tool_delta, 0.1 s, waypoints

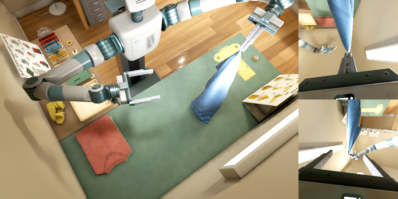R 28 854 401, 97 5 22, -22 0 98, 128. L 414 732 520, -61 36 -70, 75 -1 -66, 3. Base. Camera 1452, 1 94 35, 100 -1 0

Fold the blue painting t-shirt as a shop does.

R500501501500500500500 L428494491496488499503 B500500500
